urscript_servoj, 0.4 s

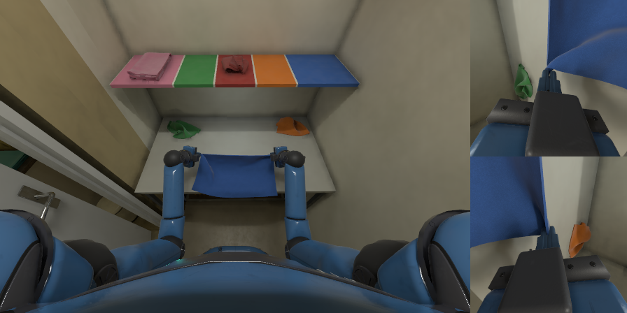R joints 2 5 110 9 -74 -102, 598 -205 927, 66 12 -74, 73 13 67, 3. L joints 4 5 110 13 -75 -108, 598 202 927, 65 -17 -74, -72 19 -67, 3. Torso joints 684. Base. Head 0 54. Camera 102 0 1600, 58 0 -81, 0 -100 0
servoj([0.0421, 0.0880, 1.9230, 0.1541, -1.2929, -1.7768]) # right
rq_move(247) # right
servoj([0.0673, 0.0949, 1.9133, 0.2265, -1.3057, -1.8784]) # left
rq_move(246) # left
set_torso([0.684])
set_base([0.000, 0.000, 0.0000])
set_head([0.0012, 0.9476])

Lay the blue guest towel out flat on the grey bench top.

servoj([0.0422, 0.0876, 1.9248, 0.1539, -1.2953, -1.7765]) # right
rq_move(255) # right
servoj([0.0671, 0.0947, 1.9151, 0.2252, -1.3083, -1.8773]) # left
rq_move(255) # left
set_base([0.064, 0.000, 0.0000])
